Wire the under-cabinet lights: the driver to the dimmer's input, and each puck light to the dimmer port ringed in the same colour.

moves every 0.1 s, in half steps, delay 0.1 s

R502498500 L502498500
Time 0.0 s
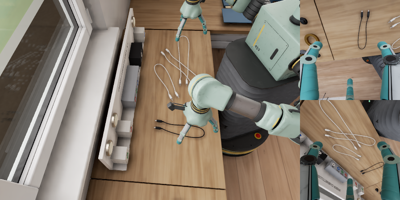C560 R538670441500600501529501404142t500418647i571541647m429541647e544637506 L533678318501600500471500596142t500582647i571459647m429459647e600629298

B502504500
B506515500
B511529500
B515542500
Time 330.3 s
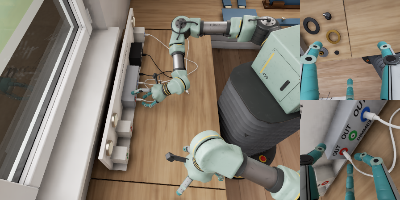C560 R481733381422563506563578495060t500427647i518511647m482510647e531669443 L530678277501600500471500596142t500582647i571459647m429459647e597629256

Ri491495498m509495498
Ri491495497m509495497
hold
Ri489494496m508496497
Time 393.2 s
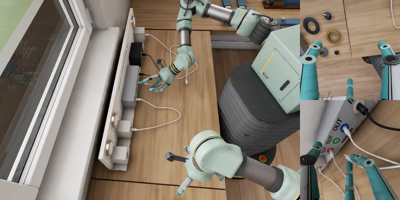C560 R494732399431570483570571506054t500417646i510504649m488505648e542656471 L530678277501600500471501596142t500582647i571459647m429459647e597629256

R462492478510544490500e459474396
R466494482508540492500
R474496488506532492500
R482498494504524496500
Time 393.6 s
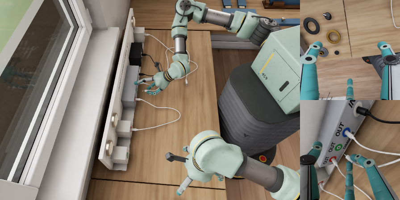C560 R487732395434575506574566490054t500417646i510504649m488505648e534653452 L530678277501600500471500596142t500582647i571459647m429459647e597629256

hold
hold
R500498500502502500500
hold
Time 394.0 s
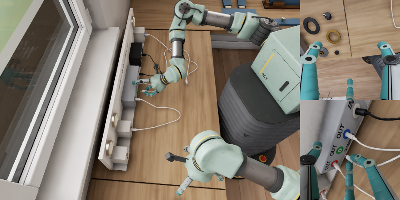C560 R485732395436576512574565486054t500417646i510504649m488505648e533652449 L530678277501600500471500596142t500582647i571459647m429459647e597629256

hold
hold
hold
hold
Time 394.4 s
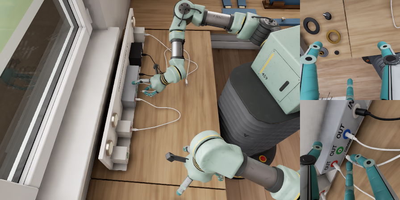C560 R485732395436576512574565486054t500417646i510504649m488505648e533652449 L530678277501600500471500596142t500582647i571459647m429459647e597629256

R502498502
hold
hold
R500498502
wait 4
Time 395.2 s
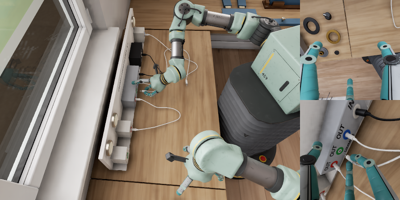C560 R484732395436576512574565486054t500417646i510504649m488505648e533652449 L530678277501600500471500596142t500582647i571459647m429459647e597629256

R494496500500504502500
R486496502
R482496500500504502500
R484496500500502502500
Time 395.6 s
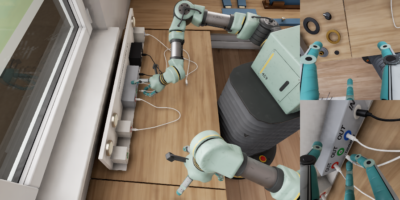C560 R483732395436575513574566485054t500417646i510504649m488505648e533652448 L530678277501600500471500596142t500582647i571459647m429459647e597629256

hold
hold
hold
hold
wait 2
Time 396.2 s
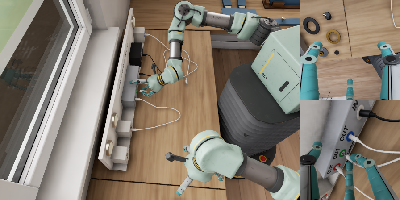C560 R481732395435575514573566484054t500417646i510504649m488505648e533653448 L530678277501600500471500596142t500582647i571459647m429459647e597629256

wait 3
R500496502500500498500
R496496502
R494494502
R494496500
R494496502
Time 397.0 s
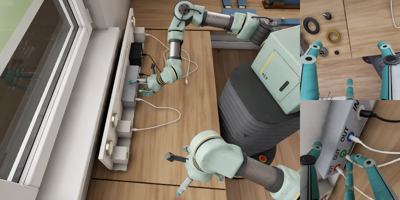C560 R480732395436575514574566484054t500417646i510504649m488505648e533652448 L530678277501600500471500596142t500582647i571459647m429459647e597629256

R496496502
R496496502
R494496502
R494498500
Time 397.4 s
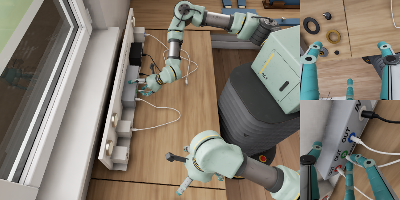C560 R479732395436575514574566484054t500417646i510504649m488506648e533653448 L530678277501600500471500596142t500582647i571459647m429459647e597629256

R494498500
hold
hold
hold
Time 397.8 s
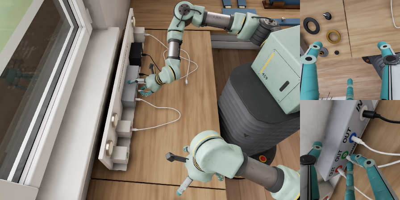C560 R479732395436576514574565484054t500417646i510504649m489507648e533653448 L530678276501600500471500596142t500582647i571459647m429459647e597629256

hold
hold
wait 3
Ri506504500m494503500
Ri507504500m493504500
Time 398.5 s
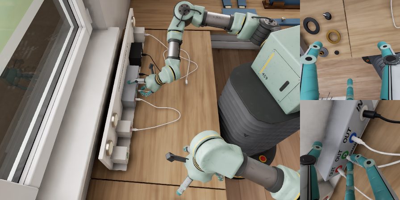C560 R478732395436576514574566484056t500417646i510505649m488507648e532653448 L530678277501600500471500596142t500582647i571459647m429459647e597629256

Ri507504500m493504499
Ri507504500m495503500
Ri503503499m498501500
hold
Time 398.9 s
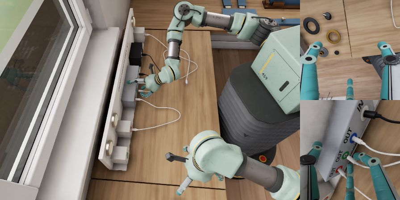C560 R478732395436575514574566484067t500417646i518509648m481511647e532653448 L530678277501600500471500596142t500582647i571459647m429459647e597629256

Ri500501499
Ri500500499m501499499
Ri500500499
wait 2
R506498502500496504500
R512500502500492510500
R516502502502490514500
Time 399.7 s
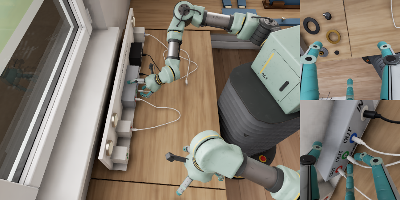C560 R478732395435575514574566485066t500417646i518510647m482510647e533653448 L530678277501600500471500596142t500582647i571459647m429459647e597629256

R518504500502488516500
R518504500502488516500
R518504500502488516500
R518504500502488516500
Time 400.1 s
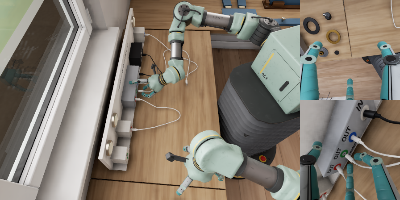C560 R480732395429570510569572490066t500417646i518510647m482510647e533655450 L530678277501600500471500596142t500582647i571459647m429459647e597629256

R518502500502490516500e502528512
R514502500502492512500
hold
hold
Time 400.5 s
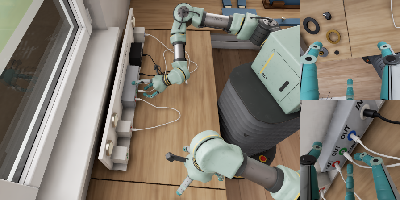C560 R483733395423564507563577494066t500417646i518510647m482510647e533658452 L530678277501600500471500596142t500582647i571459647m429459647e597629256

hold
hold
Ri493496501m507496501
Ri492495500m508495500
Ri490495498m509495498
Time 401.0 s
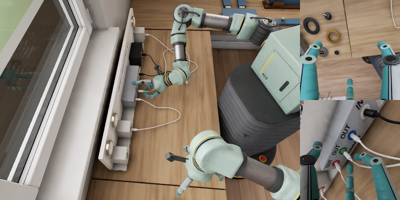C560 R483733395422563506562578495064t500417646i517509647m484510647e533659452 L530678277501600500471500596142t500582647i571459647m429459647e597629256

Ri490495497m509495497
Ri493496497
Ri491495496m510495496
Ri487494493m512494494
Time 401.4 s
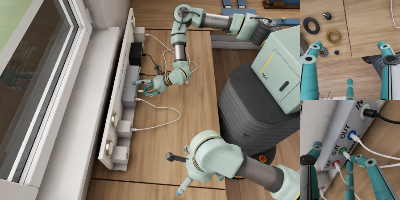C560 R483733395422563506562578495052t500417646i509504646m491504646e533659452 L530678277501600500471500596142t500582647i571459647m429459647e597629256

Ri485495492m514494493
Ri483496491m515495492
Ri482498490m517497490
Ri481500490m518498490
